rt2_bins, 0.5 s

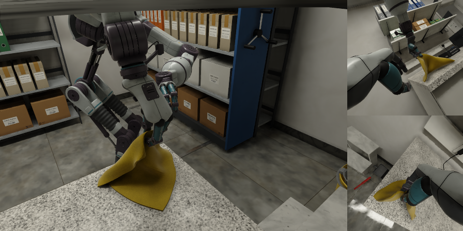R 510 -784 999, -24 20 -95, 70 -64 -31, 3, tips 21 40 154, 31 63 155, 6 65 155. L 514 -543 943, 31 -77 -56, -21 52 -83, 40, tips 21 -28 153, 30 -88 155, 6 -88 154. Camera 669 -1274 1339, -17 86 -48, 98 18 -3

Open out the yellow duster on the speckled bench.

0 128 128 128 128 128 128 255 128 128 128 128 128 128 128 128 128 124 120 125 125 126 125 169 128 128 128 128 128 128 128 128 128
